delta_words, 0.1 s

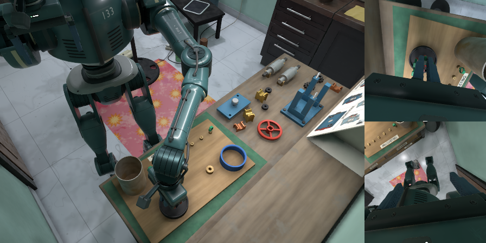R -317 388 511, 0 100 0, -90 0 -43, 110. L -44 706 251, -8 99 -7, -61 0 79, 8. Base. Camera 808, 0 80 60, 100 -1 0

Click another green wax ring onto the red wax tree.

R right 1 near 1 tipaway 0 L right 1 down 2 tipaway 0 close 1 B500500500
